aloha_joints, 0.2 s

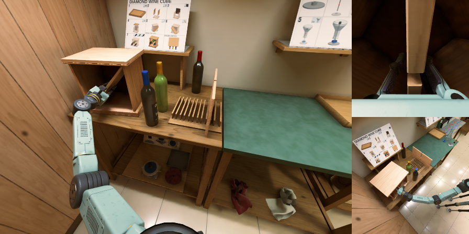R joints -50 66 39 54 82 37 101, 1028 301 147, 97 -26 -2, -20 -68 -71, 27. Torso joints 616. Base. Camera 241 -10 507, 78 -9 -63, -11 -99 0
[-0.866, 1.145, 0.685, 0.942, 1.423, 0.651, 1.761, 0.22, 0.616, 0.000, 0.000, 0.000]

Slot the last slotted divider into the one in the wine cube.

[-0.972, 1.087, 0.727, 1.104, 1.471, 0.666, 1.665, 0.22, 0.616, 0.000, 0.000, 0.000]
